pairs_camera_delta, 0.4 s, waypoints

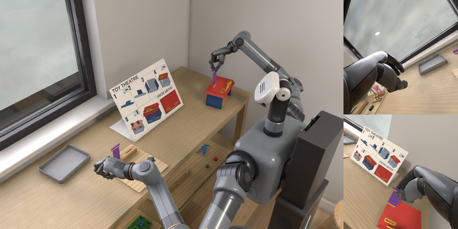R 237 -251 1860, -17 89 43, -89 -33 32, 0, tips 17 40 123, 24 54 125, 6 53 124, -13 42 57. L -265 231 1343, -55 52 65, 76 63 14, 25, tips 17 -26 124, 25 -67 124, 6 -67 124, -13 -40 67. Base. Camera 1196, 0 -79 -61

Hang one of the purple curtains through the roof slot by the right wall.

R: position x=+102 y=-47 z=+83 rotation rx=+0.2 ry=-1.7 rz=-1.4 thumb thumb_x=+4 thumb_y=+27 thumb_z=-14 index index_x=-1 index_y=-16 index_z=-7 middle middle_x=+0 middle_y=-14 middle_z=-8 ring ring_x=+0 ring_y=-1 ring_z=+0 | L: position x=+0 y=+0 z=+0 grip=-1 thumb thumb_x=+0 thumb_y=+0 thumb_z=+0 index index_x=+0 index_y=+0 index_z=+0 ring ring_x=+0 ring_y=+0 ring_z=+0 | base forward=+0 left=+0 turn_left=+0.0
